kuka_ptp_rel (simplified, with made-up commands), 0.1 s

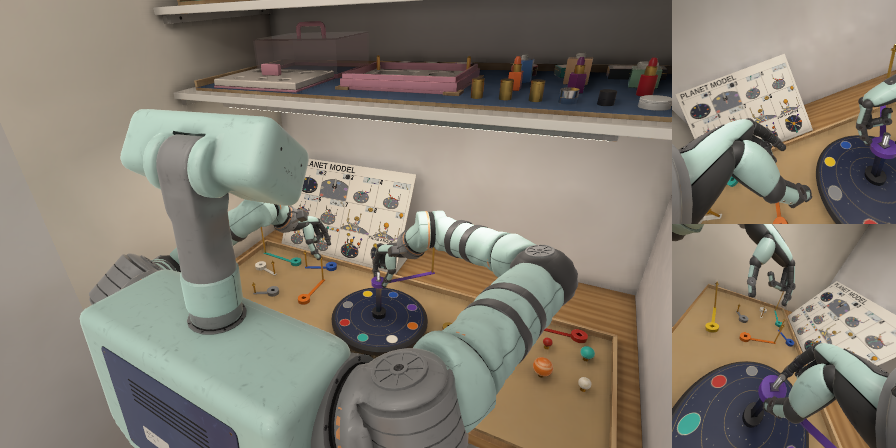R joints 91 38 -86 81 -79 46 168, 509 39 140, -26 17 -95, 55 83 0, 16, tips 13 19 104, 13 58 105, 5 38 52. L joints 38 50 -17 123 80 -104 102, 491 187 192, 9 -43 -90, -98 -20 0, 36, tips 13 -6 104, 12 -72 105, 5 -36 62. Torso joints 300. Base. Camera -220 -345 737, 72 50 -48, 54 -84 -6

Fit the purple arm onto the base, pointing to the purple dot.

R: PTP_REL {A1 -0.23, A2 -0.18, A3 -0.05, A4 -0.22, A5 -0.02, A6 -0.15, A7 -0.14}
R: GRIP(1.7)
L: GRIP(35.8)
